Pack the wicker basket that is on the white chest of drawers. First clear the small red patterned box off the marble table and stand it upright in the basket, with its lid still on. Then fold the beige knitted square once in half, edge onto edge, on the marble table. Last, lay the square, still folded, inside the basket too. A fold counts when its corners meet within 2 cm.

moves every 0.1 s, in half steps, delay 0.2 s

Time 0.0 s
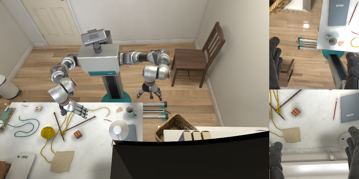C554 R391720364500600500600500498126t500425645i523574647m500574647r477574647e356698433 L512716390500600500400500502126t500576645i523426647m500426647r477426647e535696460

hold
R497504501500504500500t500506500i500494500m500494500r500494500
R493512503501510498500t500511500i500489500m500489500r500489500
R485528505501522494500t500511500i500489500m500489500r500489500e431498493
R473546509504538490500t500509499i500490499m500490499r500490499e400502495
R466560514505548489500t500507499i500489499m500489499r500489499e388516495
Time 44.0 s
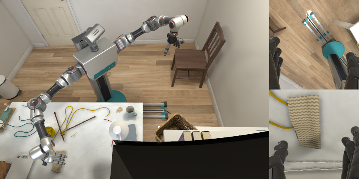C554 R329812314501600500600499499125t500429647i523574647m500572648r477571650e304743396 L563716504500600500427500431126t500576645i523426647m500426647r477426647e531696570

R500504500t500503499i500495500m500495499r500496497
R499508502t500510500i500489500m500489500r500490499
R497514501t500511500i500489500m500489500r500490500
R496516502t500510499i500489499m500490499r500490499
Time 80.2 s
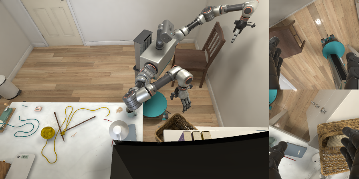C554 R563738388499598483560487421110t500435645i523563647m500563647r477563647e485708378 L705716538500600500445500416126t500576645i523426647m500426647r477426647e658696595

done
